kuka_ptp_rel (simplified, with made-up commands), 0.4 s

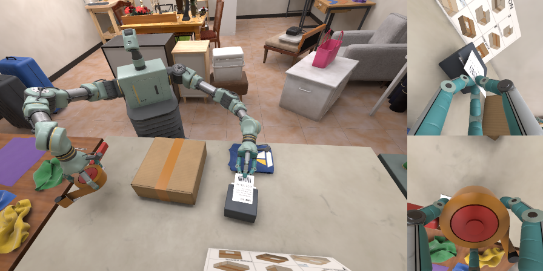R joints 124 36 -127 70 -92 103 -151, 577 -322 939, -1 0 -100, 80 -60 0, 100, tips 0 -59 147, 52 27 147, -51 26 147. L joints 67 41 -54 58 -81 40 -57, 786 283 894, 79 -55 -28, 23 -16 96, 0, tips 0 8 146, 5 -3 146, -5 -3 147. Torso joints 205. Base. Camera 1132 22 1561, -68 20 -71, 34 94 -7

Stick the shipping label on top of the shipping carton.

R: GRIP(84.9)
L: PTP_REL {A1 0.15, A2 0.14, A3 -0.10, A4 0.20, A5 -0.11, A6 0.05, A7 0.29}
L: GRIP(9.2)
